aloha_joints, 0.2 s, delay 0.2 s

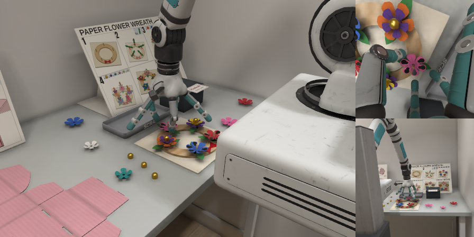R joints 15 36 117 0 27 22, 501 -118 41, 0 0 -100, 80 -60 0, 66, tips 0 -41 146, 113 -37 129, 24 33 146, -24 33 147, -112 -37 130. Torso joints 705. Base. Camera 16 496 442, 53 -72 -45, -80 -60 3
[0.262, 0.621, 2.050, -0.005, 0.467, 0.391, 0.42, 0.000, -0.041, 0.146, 0.113, -0.037, 0.129, 0.024, 0.033, 0.146, -0.024, 0.033, 0.147, -0.112, -0.037, 0.130, 0.705, 0.000, 0.000, 0.000]

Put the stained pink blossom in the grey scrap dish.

[0.263, 0.628, 2.050, -0.005, 0.459, 0.389, 0.40, 0.000, -0.039, 0.146, 0.113, -0.037, 0.129, 0.023, 0.032, 0.146, -0.022, 0.031, 0.147, -0.112, -0.036, 0.129, 0.705, 0.000, 0.000, 0.000]
